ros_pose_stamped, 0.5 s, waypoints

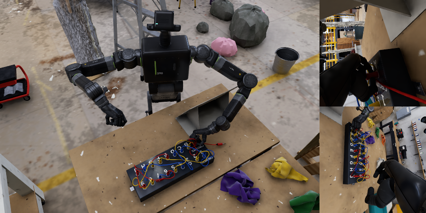R 433 -301 336, 41 -11 -90, 25 97 0, 16, tips 17 25 106, 17 69 108, 6 43 74, -10 41 66, -22 39 60. L 425 143 70, 61 -43 -67, 58 81 0, 3, tips 16 -35 105, 18 -59 108, 6 -45 63, -11 -43 55, -22 -42 51. Base. Camera 1167 -92 1365, -64 2 -77, 7 100 -3
right_pose: {position: {x: 0.4326, y: -0.3010, z: 0.3356}, orientation: {x: 0.124, y: 0.968, z: -0.028, w: 0.217}}
right_gripper: {position: 0.0162}
right_thumb: {thumb_x: 0.0173, thumb_y: 0.0250, thumb_z: 0.1063}
right_index: {index_x: 0.0169, index_y: 0.0694, index_z: 0.1080}
right_middle: {middle_x: 0.0057, middle_y: 0.0431, middle_z: 0.0744}
right_ring: {ring_x: -0.0099, ring_y: 0.0406, ring_z: 0.0659}
right_little: {little_x: -0.0216, little_y: 0.0393, little_z: 0.0597}
left_pose: {position: {x: 0.4252, y: 0.1426, z: 0.0705}, orientation: {x: 0.279, y: 0.869, z: -0.124, w: 0.389}}
left_gripper: {position: 0.0027}
left_thumb: {thumb_x: 0.0157, thumb_y: -0.0346, thumb_z: 0.1050}
left_index: {index_x: 0.0182, index_y: -0.0592, index_z: 0.1078}
left_middle: {middle_x: 0.0062, middle_y: -0.0453, middle_z: 0.0628}
left_ring: {ring_x: -0.0105, ring_y: -0.0427, ring_z: 0.0554}
left_little: {little_x: -0.0221, little_y: -0.0421, little_z: 0.0510}
base: {forward: 0.0000, left: 0.0000, turn_left: 0.000}

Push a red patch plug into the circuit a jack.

right_pose: {position: {x: 0.4331, y: -0.3004, z: 0.3352}, orientation: {x: 0.125, y: 0.968, z: -0.028, w: 0.217}}
right_gripper: {position: 0.0164}
right_index: {index_x: 0.0172, index_y: 0.0703, index_z: 0.1073}
right_middle: {middle_x: 0.0057, middle_y: 0.0433, middle_z: 0.0740}
right_ring: {ring_x: -0.0099, ring_y: 0.0406, ring_z: 0.0657}
right_little: {little_x: -0.0215, little_y: 0.0394, little_z: 0.0595}
left_pose: {position: {x: 0.4281, y: 0.1441, z: 0.0851}, orientation: {x: 0.279, y: 0.870, z: -0.122, w: 0.389}}
left_gripper: {position: 0.0168}
left_thumb: {thumb_x: 0.0167, thumb_y: -0.0255, thumb_z: 0.1070}
left_index: {index_x: 0.0164, index_y: -0.0708, index_z: 0.1073}
left_middle: {middle_x: 0.0062, middle_y: -0.0441, middle_z: 0.0743}
left_ring: {ring_x: -0.0103, ring_y: -0.0406, ring_z: 0.0630}
left_little: {little_x: -0.0211, little_y: -0.0399, little_z: 0.0563}
